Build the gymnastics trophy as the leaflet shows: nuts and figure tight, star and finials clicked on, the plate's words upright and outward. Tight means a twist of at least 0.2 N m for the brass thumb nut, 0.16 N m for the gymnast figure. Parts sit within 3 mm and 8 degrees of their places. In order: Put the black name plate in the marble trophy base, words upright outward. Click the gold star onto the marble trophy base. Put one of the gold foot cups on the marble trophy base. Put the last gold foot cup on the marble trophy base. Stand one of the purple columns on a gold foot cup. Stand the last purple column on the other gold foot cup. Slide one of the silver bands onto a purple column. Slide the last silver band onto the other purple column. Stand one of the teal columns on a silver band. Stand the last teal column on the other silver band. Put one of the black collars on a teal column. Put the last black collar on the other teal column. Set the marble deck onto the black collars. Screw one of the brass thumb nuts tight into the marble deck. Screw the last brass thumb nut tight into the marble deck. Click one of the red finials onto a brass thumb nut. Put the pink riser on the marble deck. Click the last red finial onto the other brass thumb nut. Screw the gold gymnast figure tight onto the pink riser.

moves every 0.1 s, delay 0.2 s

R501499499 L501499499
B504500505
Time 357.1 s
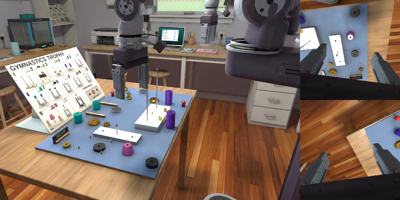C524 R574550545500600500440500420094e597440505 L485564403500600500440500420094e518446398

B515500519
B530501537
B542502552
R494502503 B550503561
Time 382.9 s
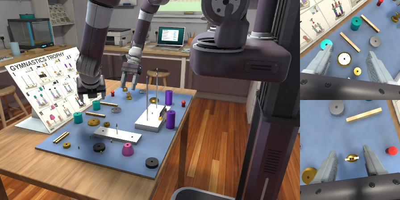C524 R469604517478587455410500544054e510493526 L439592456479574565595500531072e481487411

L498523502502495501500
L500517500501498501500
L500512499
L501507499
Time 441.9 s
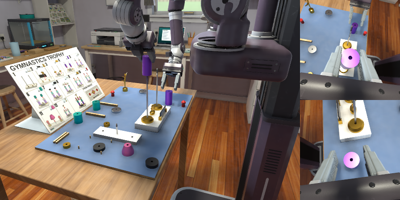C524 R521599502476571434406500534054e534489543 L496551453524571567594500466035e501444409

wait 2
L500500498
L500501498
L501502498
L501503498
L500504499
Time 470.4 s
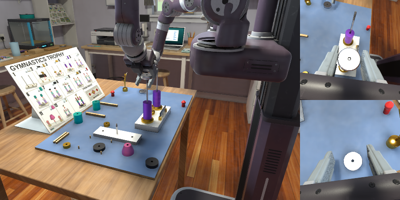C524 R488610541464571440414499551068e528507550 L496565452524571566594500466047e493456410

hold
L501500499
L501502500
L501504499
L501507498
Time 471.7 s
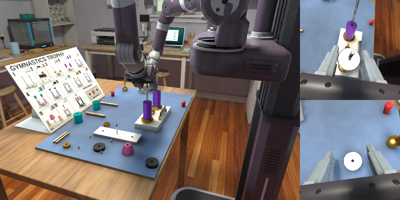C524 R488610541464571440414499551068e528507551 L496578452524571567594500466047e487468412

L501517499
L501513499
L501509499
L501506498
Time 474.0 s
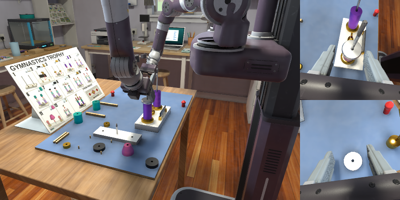C524 R488610541464571440414499551068e528507551 L492587445524571567594500466061e481477405

L462503501500491500500
L457502508500488500500
L455501511500487501500
L454501512500486501500
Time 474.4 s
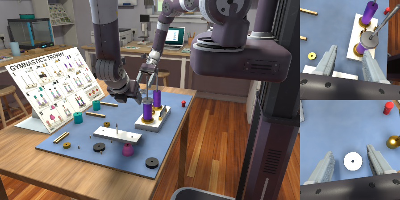C524 R488610541464571440414499551068e528507551 L481587441520570568596500472054e478478401

L453502512500486501500
L452503512500486500500
L452504512500487501500
L454506513500487501500
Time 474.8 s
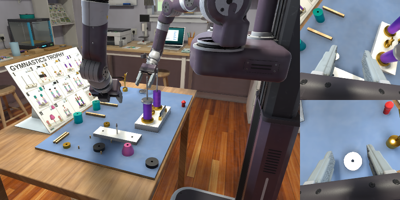C524 R488610541464571440414499551068e528507551 L459589447506571571600500492054e475481403

L458507513500488501500
L462508514500489501500
L464510515500491501500
L466512516500491501500
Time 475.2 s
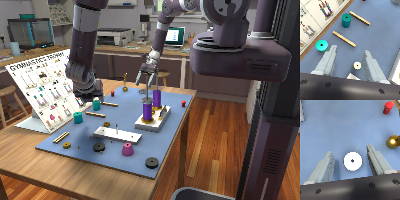C524 R488610541464571440414499551068e528507551 L440592453493571570599499510054e472487407

L469514515500492501500
L476515512500493501500
L485516506
L492515502500498501500
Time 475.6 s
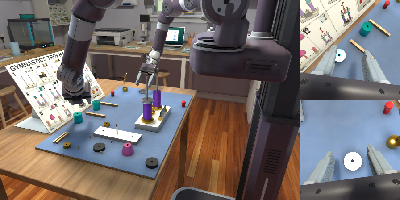C524 R488610541464571440414499551068e528507551 L426597459485571569598499522054e469497411

L497513501
L500510500
L500505499
L500501499
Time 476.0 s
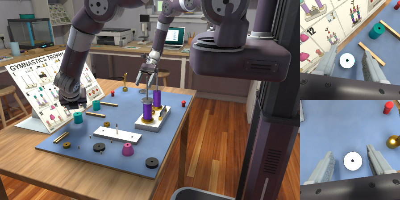C524 R488610541464571440414499551068e528507551 L421603461482571568597500525054e469505413

hold
hold
R500499500500501500500
R500500501499503500500
R501503501499507500500
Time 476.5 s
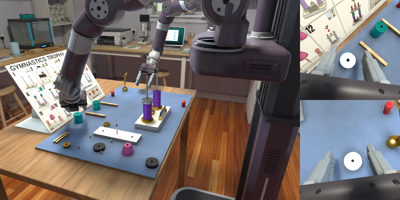C524 R488610541464571440414499551068e528507551 L421605461482571568597500525054e469506413

R501506500500512500500
R500507500500515500500
R500508500500516500500
R500508501500513500500
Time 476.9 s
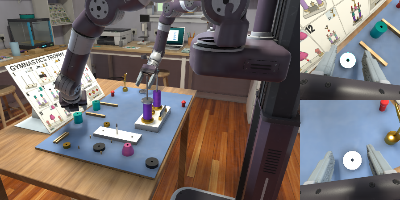C524 R488611542458571443419500559068e529507551 L421605461482571568597500525054e469506413

R500506501500510500500
R500505500
R500503499
R500502499
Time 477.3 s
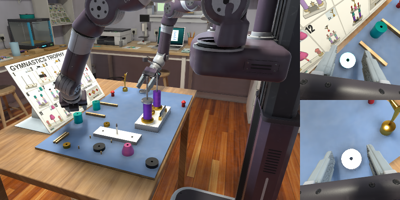C524 R487615542448571452432500573068e530508552 L421605461482571568597500525054e469506413

hold
hold
hold
R501500499
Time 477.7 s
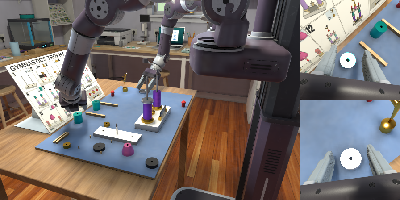C524 R487616542448571452433500574068e531510552 L421605461482571568597500525054e469506413

hold
R501501499
R501501499
R500501499
hold
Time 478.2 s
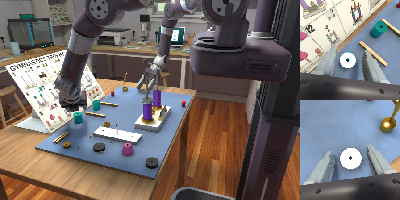C524 R487617542448571452433500574068e531510552 L421605461482571568597500525054e469506413

hold
R501499499501501500460
R501499499501500500460
R501499499500500500460
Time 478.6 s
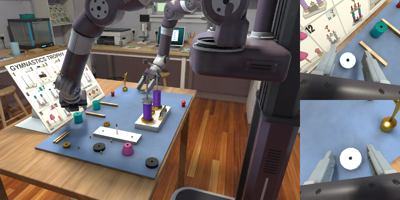C524 R487617542448571452433500574068e530511551 L421605461482571568597500525054e469506413

R500499499500500501490
R500499499500500501490
R501499499500500500490
hold
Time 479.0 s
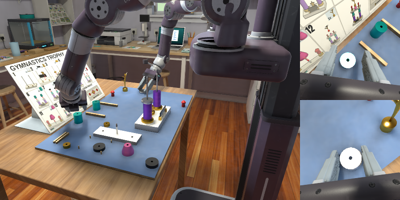C524 R487617542447571453433500574047e531511551 L421605461482571568597500525054e469506413

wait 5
R500498499
R500495499
R501491498
R502487497
R503482494
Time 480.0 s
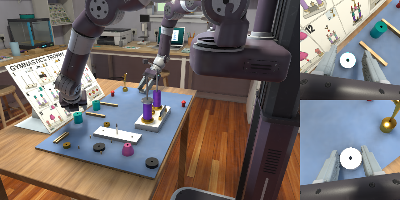C524 R487617542447571453433500574047e530510551 L421605461482571568597500525054e469506413

R505475488
R506469482
R508463477499498500500
R510461473499496500500
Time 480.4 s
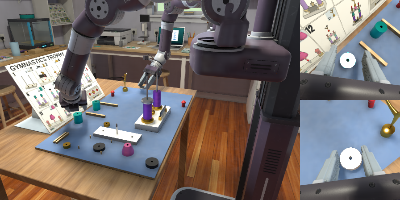C524 R488611540447571453433500575047e530502551 L421605461482571568597500525054e469506413

R510462470499493500500
R509464467499490500500
R510466466499489500500
R513466464499488500500
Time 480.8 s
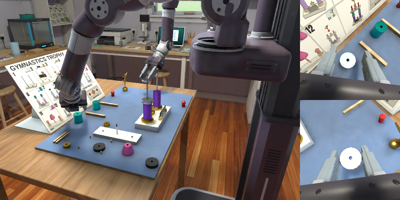C524 R492594529449571451430499572047e529485547 L421605461482571568597500525054e469506413

R514466464499487500500
R513466464499487500500
R512467465499487500500
R512467465499487500500
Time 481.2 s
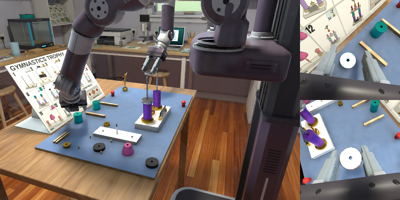C524 R495582517457571445421499561047e528471540 L421605461482571568597500525054e469506413

R512467464499488500500
R512468463499489500500
R511473465499490500500
R509480468499492500500
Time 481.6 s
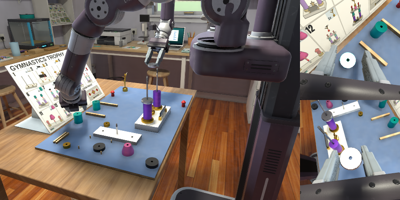C524 R501567501468571437411499545047e528457529 L421605461482571568597500525054e469506413

R506488470
R504494472499498500500
R503497474
R503499477
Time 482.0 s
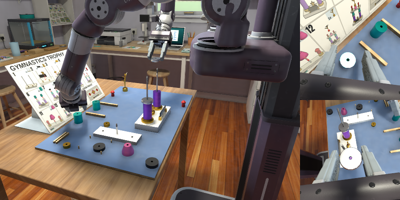C524 R504559489475571434406500535047e529449519 L421605461482571568597500525054e469506413

R503501483
R502503490
R502504496
R501505499
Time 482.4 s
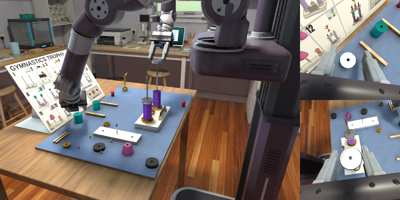C524 R505558478476571434406500534047e527449513 L421605461482571568597500525054e469506413

R500505500
R500505500
R501504499
R501502499
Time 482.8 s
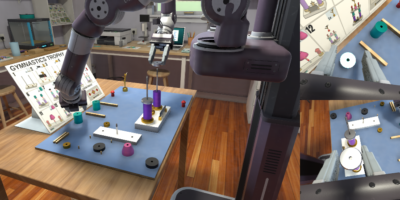C524 R505561477476571433406500534047e525451513 L421605461482571568597500525054e469506413

R501501500
R502500501
hold
hold
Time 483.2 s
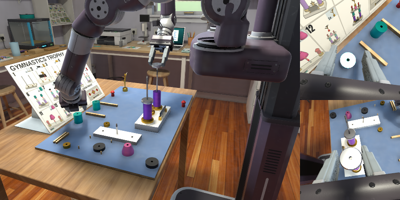C524 R505562477476571434406500534047e524452513 L421605461482571568597500525054e469506413

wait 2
R501500499
R501501499
R501502500
R501503500
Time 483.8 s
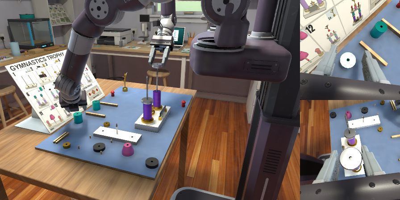C524 R505562477476571434406500534047e524452513 L421605461482571568597500525054e469506413

R501503500
R502503499
R502504500
R501504500
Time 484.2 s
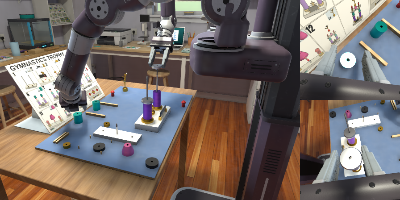C524 R505564477476571434406500534047e523454514 L421605461482571568597500525054e469506413

R501503500
hold
hold
hold
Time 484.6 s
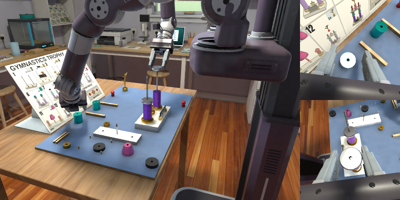C524 R505565477476571434406500534047e522455515 L421605461482571568597500525054e469506413

R501500500
R501501500
R500504500
R500507500
R501512500
R501517500e489518507
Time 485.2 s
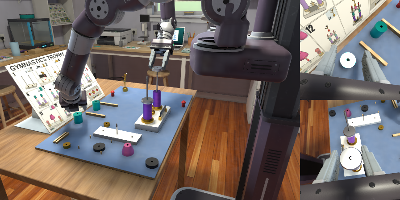C524 R505566477476571434406500534047e522456515 L421605461482571568597500525054e469506413

R501521500e486521507
R501522500
R501522500
R501522500
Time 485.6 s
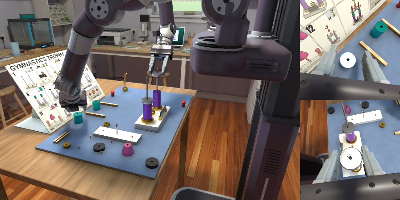C524 R505572477476570433406500534047e517463517 L421605461482571568597500525054e469506413

R501522500
R501520501
R501516501
R500513500
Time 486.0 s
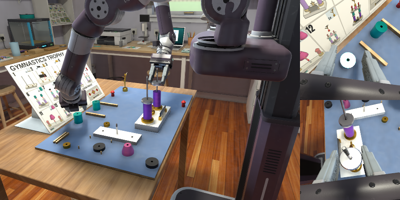C524 R505583477476570433406500534047e514474519 L421605461482571568597500525054e469506413

R500509500
R501505500
R501503500
hold
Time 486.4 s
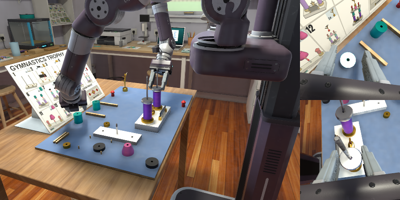C524 R505589477476571433406500534047e512480520 L421605461482571568597500525054e469506413

hold
hold
R501499500500500500514
R501499500500500500513
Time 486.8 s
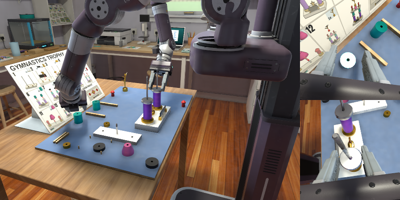C524 R505590477476571434406500534047e512481520 L421605461482571568597500525054e469506413

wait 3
R501499500
R501497502
R503495505
R504493509
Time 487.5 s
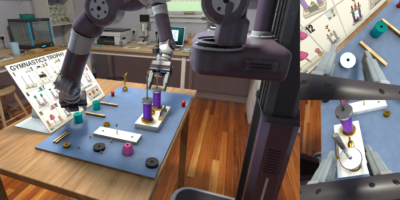C524 R505590477476571434406500534060e512481520 L421605461482571568597500525054e469506413

R503492513
R501493519
R500496524
R494498526500502500500
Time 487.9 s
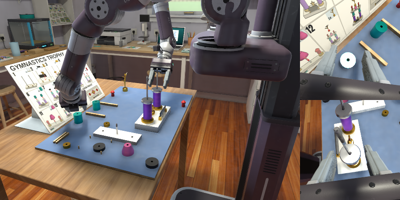C524 R506588480476571434406500534060e514478524 L421605461482571568597500525054e469506413

R485499524500506500500
R474500521501510500500
R465502516501514500500
R459503512500516500500
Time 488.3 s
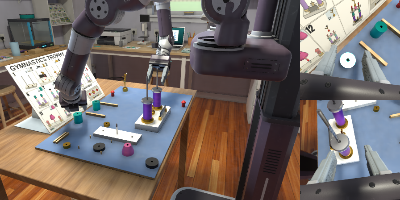C524 R503586491473570434407500538060e518477530 L421605461482571568597500525054e469506413

R456504509500517501500
R455503505500516501494
R454503500501515501500
R453503496501515500500
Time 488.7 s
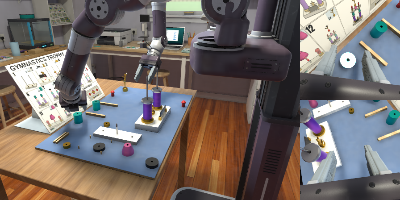C524 R486588497460571442418500557060e515478528 L421605461482571568597500525054e469506413

R454504493500514500500
R454504491500514501500
R453505491501513501500
R454506491501513501500
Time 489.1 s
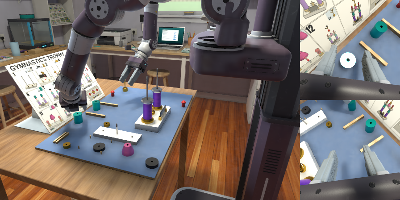C524 R466590496450571451431501572054e508481519 L421605461482571568597500525054e469506413

R457508490501513501500
R459510489500512501500
R463513489500511501500
R470516491501509501500
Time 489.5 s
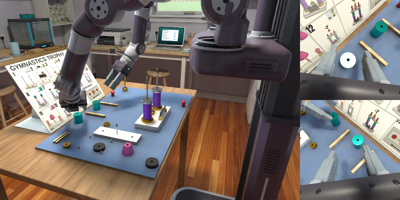C524 R447593493441571461445500584054e502486509 L421605461482571568597500526054e469506413

R479518493501506500500
R488517495500504500500
R495515498
R499511500501501501500
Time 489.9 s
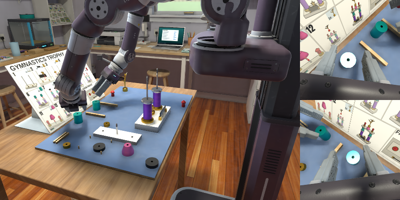C524 R434599489437571468455500589054e498496502 L420605461482571568597500526054e469506413

R501506500
hold
hold
hold
